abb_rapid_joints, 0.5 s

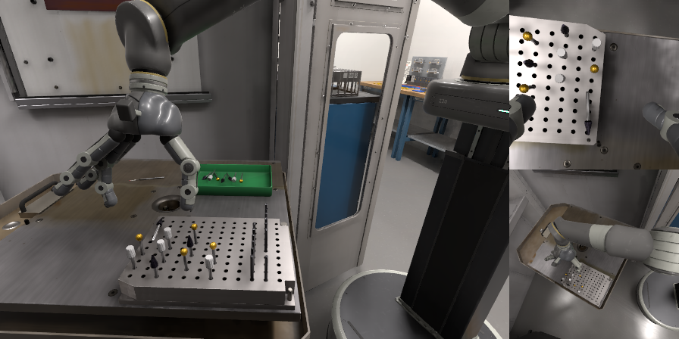R joints -2 67 -33 56 33 76 -35, 820 -82 126, 18 28 -94, 92 -40 6, 108, tips 0 -71 176, 30 124 157, 0 60 178, -30 125 157. Torso joints 852. Base. Camera 806 362 359, -36 -84 -41, -92 40 0
MoveAbsJ [-2.3,66.6,-32.8,55.9,33.0,76.4,-35.0], vmax, fine, tool0;
g_MoveTo 108.5;
Set_thumb [0.0,-71.3,176.1];
Set_index [30.3,124.3,156.9];
Set_middle [0.0,60.4,177.9];
Set_ring [-30.3,124.6,157.1];
Set_torso [851.8];
Set_base [0.0,0.0,0.0];

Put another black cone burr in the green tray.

MoveAbsJ [-4.3,69.1,-36.8,50.7,25.6,80.9,-31.4], vmax, fine, tool0;
g_MoveTo 72.5;
Set_thumb [0.0,-55.2,176.1];
Set_index [30.3,124.4,156.8];
Set_middle [0.0,37.2,163.9];
Set_ring [-30.3,124.9,157.0];
Set_base [0.1,0.0,0.0];
